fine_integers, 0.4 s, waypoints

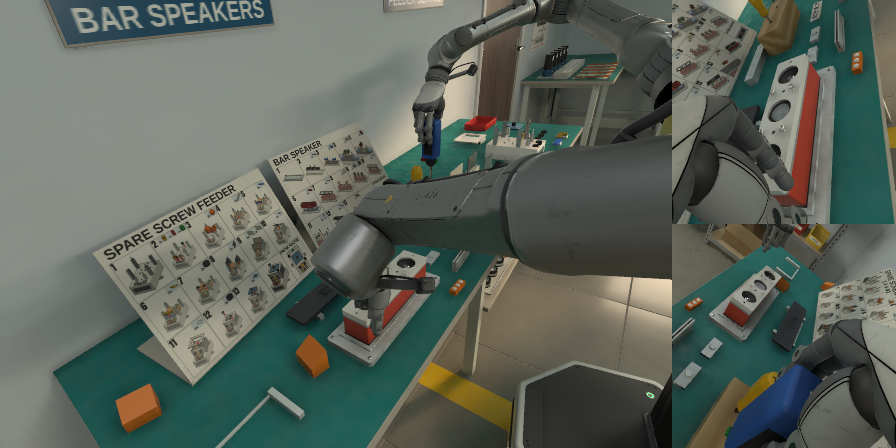R 593 -232 256, 0 0 -100, 21 98 0, 36, tips 14 25 134, 26 77 136, 7 77 135, -11 47 60. L 534 366 123, 0 0 -100, -33 95 0, 7, tips 16 -34 135, 17 -67 135, 7 -47 80, -11 -43 71. Base. Camera 354 772 565, 44 -75 -49, -89 -45 -11
59327,-23227,25625,-3328,-31214,-44,3559,1435,2494,13411,2619,7652,13565,741,7693,13547,-1091,4687,6037,53410,36556,12294,-5181,30979,-72,734,1573,-3370,13463,1701,-6733,13542,686,-4715,7987,-1068,-4348,7120,0,0,0

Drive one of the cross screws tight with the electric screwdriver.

54193,-20039,26126,-4105,-31137,-1,2064,1837,6398,11896,2357,5479,12870,620,5694,12818,-1091,4695,6039,53389,36549,12309,-5181,30975,-85,733,1589,-3366,13461,1692,-6660,13604,681,-4669,7959,-1067,-4325,7104,-3,7,0
